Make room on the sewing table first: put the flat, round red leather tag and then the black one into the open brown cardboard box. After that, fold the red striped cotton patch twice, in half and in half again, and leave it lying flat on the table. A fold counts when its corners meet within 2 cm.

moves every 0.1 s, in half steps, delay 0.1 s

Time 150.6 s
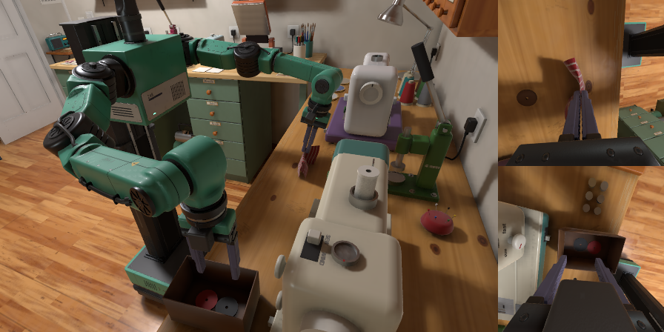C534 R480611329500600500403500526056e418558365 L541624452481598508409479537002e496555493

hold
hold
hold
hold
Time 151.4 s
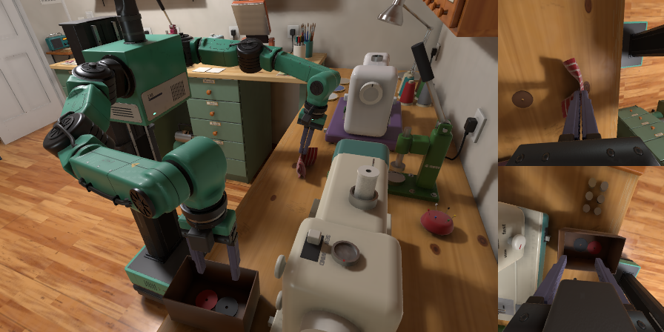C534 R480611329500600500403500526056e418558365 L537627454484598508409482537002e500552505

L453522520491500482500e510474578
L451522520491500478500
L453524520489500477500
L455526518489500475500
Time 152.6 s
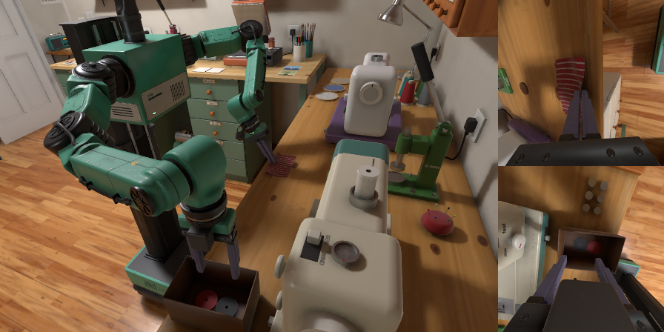C534 R480611329500600500403500526056e418558365 L514641464553582479425558531002e500547530

hold
hold
hold
hold
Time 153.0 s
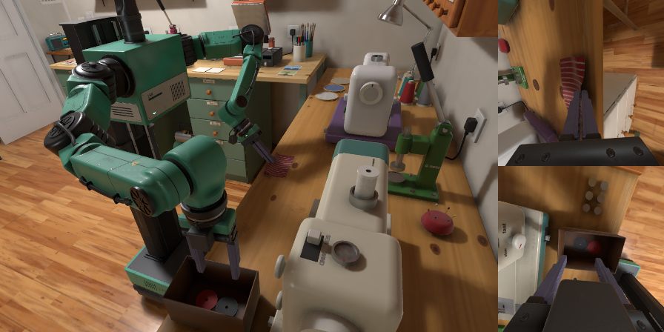C534 R480611329500600500403500526056e418558365 L514641463560576476429564529002e500548529

L498496502500500500508
L498492502500500500519
L498490502
L496488504
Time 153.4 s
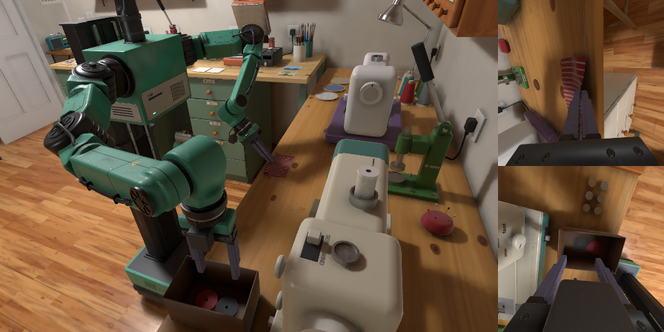C534 R480611329500600500403500526056e418558365 L514639463560576476429564529021e500547530

L482472509
L475458513498496500503
L481462517496484508500
L497474518495470514503
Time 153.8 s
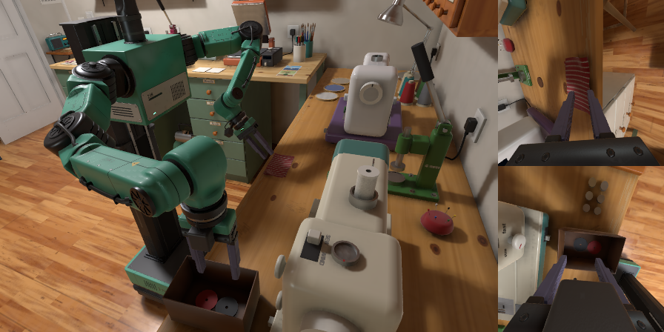C534 R480611329500600500403500526056e418558365 L510632466559578478426563525024e499544533

L511488516493458520500
L519498513491452524503
L521500511489448525500e500502502
L519500513489448525504e500502500
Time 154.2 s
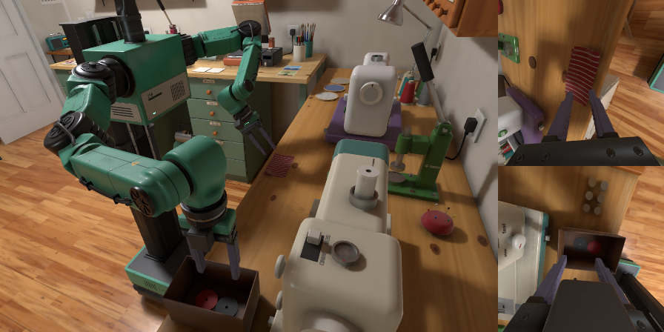C534 R480611329500600500403500526056e418558365 L513631468550586492414550493030e498544535

L519500513489450525500
L519500511489450525503
L519498511489450525500
L519500511489450525503
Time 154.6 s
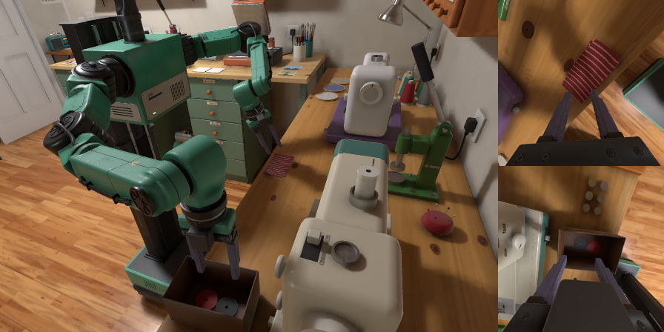C534 R480611329500600500403500526056e418558365 L518631470535594501416531456037e498546536

L518500509489450525500
L516498509489450525503
L516498509489450523500
L516498509489450523504
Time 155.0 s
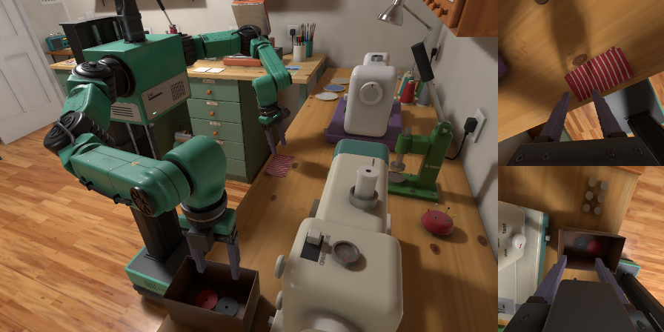C534 R480611329500600500403500526056e418558365 L522631472516599503435513425043e498549537

L518498507489450525500
L516498505491454522500
L510498504495472514500
L502498502498490504500
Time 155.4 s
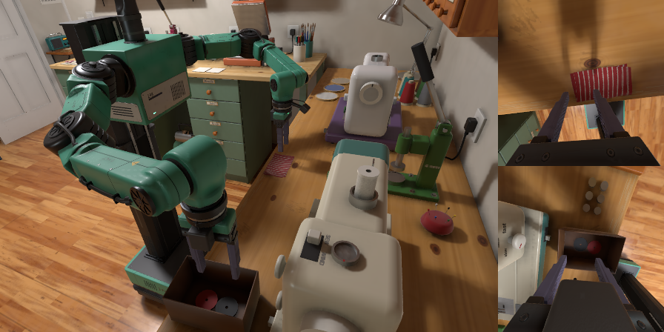C534 R480611329500600500403500526056e418558365 L525631473500600499461499408047e498551537

hold
L498498502
hold
hold
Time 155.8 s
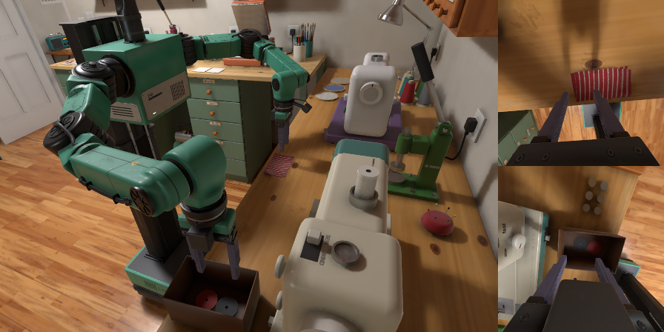C534 R480611329500600500403500526056e418558365 L525631473500600499461499408047e498551537

L498524508
L499546512
L498544510
L498532506
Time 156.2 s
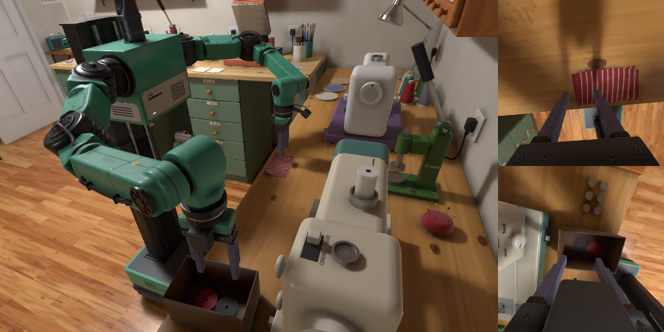C534 R480611329500600500403500526056e418558365 L525638474500600499461499408047e498554537

L496528502
L498524500498500500493
L498514498
L496506496500500500486
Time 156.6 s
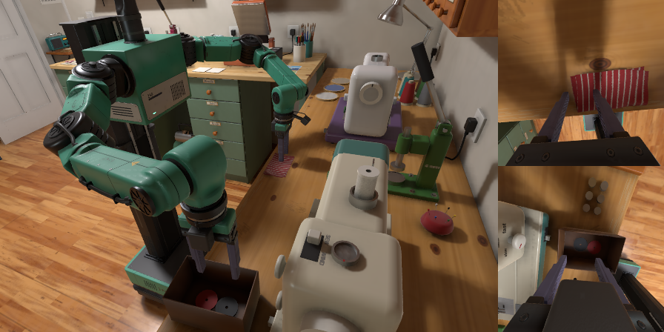C534 R480611329500600500403500526056e418558365 L525642474500600498461498408041e498556536

L496506496
L496506496502500500490
L496506494500500500490
R500498502 L496506496500500500491e504498490
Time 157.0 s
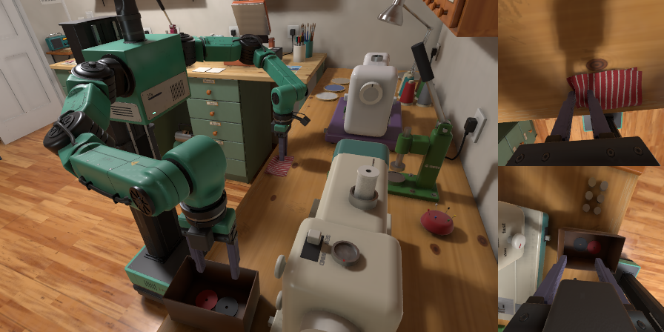C534 R480611329500600500403500526056e418558365 L524642473500600499461499408023e498556535

L494506494
L494506496502500500495
L494504494
L494504494500500500495
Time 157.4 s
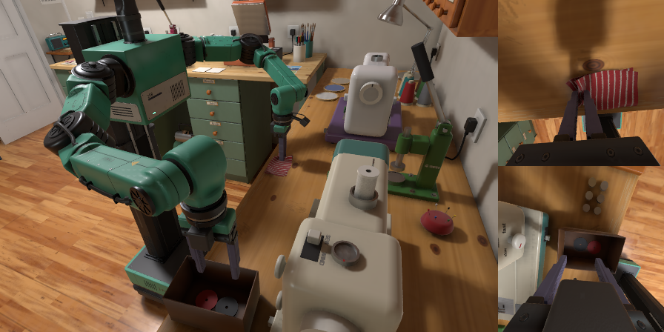C534 R480611329500600500403500526056e418558365 L524642471500600499462499408010e499555534

L494502494500500500495
L494502494
hold
hold
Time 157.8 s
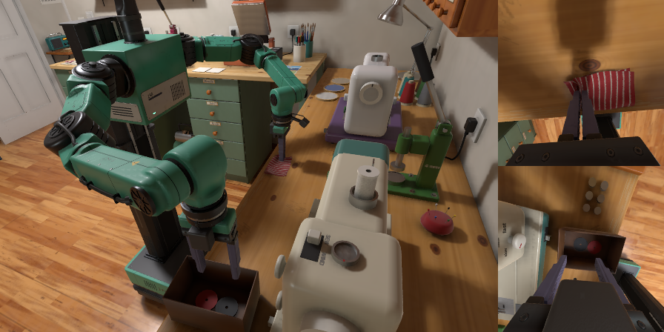C534 R480611329500600500403500526056e418558365 L523642470500600499462499408003e499555533

hold
L496482498514500495500
L496464496529500489500
L496454492539500482500
